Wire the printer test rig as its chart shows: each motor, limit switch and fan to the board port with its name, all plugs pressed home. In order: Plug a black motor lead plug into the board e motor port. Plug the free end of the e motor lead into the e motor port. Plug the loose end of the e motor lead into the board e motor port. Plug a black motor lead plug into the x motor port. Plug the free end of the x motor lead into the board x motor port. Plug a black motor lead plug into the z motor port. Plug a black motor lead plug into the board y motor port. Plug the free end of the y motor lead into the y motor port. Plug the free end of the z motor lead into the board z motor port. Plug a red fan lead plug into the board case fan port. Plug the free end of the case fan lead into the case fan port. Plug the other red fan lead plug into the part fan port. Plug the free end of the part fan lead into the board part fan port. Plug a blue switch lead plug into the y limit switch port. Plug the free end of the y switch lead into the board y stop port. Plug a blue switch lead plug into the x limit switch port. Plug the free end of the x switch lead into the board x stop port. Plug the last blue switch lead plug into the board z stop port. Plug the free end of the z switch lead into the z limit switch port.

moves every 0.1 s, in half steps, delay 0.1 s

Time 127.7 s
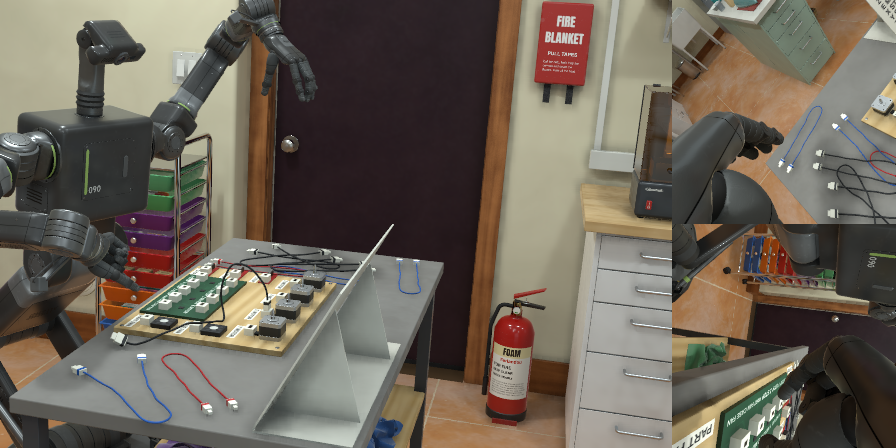C514 R406638661567564538451500587020t515522624i515571626m507543574r490540566l478539559e320609654 L470556783500600500418500557096t515512623i521394624m504394625r487393622l472396602e424534867

R499498499499498501500t500501500i499499500
R502496490491494506500t501502500i500497500
R506496477481486512500t501507499i501493499m500501499r500500499l501500499
R512496458467472518500t500502500i500497500m500501500r501500500l501500500
R515496446459460523500t500506499i500494499m500500499r500500499e600454503
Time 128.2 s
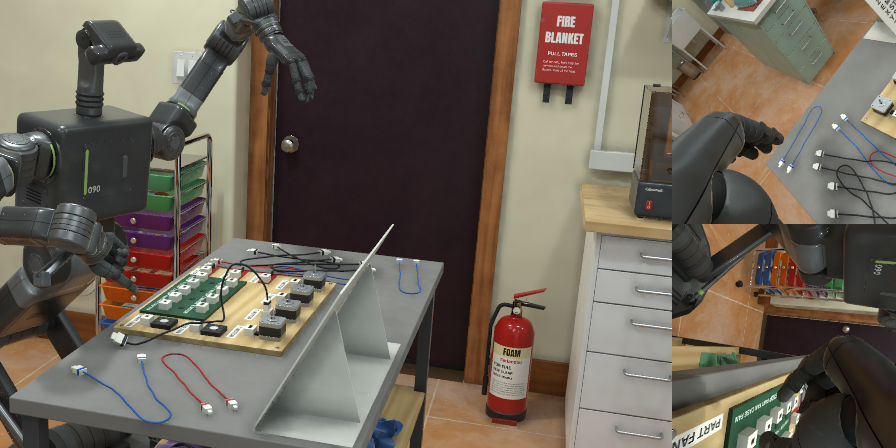C514 R406638657561571537445504583014t515526624i516567625m507543574r490540566l479539559e324608653 L469556782500600500418500557096t515512623i521394624m504394625r487393622l472396602e424534867

R516494448461458521500t499499500i499502500m500500501r500500501e593432507
R512494455469462514500e575414508
R506496458473464509500e563412514
R506494455473458509500e570416527
R508494451473450507500e580432534
